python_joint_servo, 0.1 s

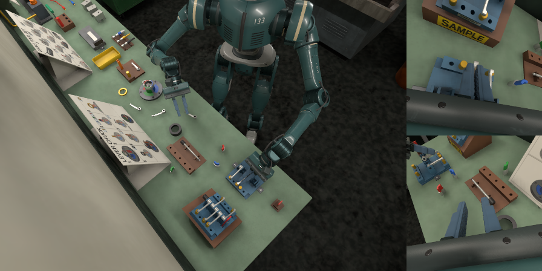R joints 29 43 -23 125 -130 69 12, 502 -156 154, 67 47 -57, 57 -82 0, 24. L joints 53 29 -43 68 -110 51 -7, 686 164 65, 59 -52 -62, -48 -84 24, 4. Torso joints 435. Base. Camera 977 170 1062, -39 -20 -90, -32 94 -7
right.servo_j([0.512, 0.752, -0.403, 2.189, -2.268, 1.207, 0.216])
right.gripper.move(0.024)
left.servo_j([0.934, 0.508, -0.748, 1.183, -1.924, 0.897, -0.118])
left.gripper.move(0.004)
torso.move(0.435)
base.move(0.000, 0.000, 0.000)

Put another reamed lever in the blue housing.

left.servo_j([0.929, 0.512, -0.764, 1.201, -1.966, 0.879, -0.109])
left.gripper.move(0.000)
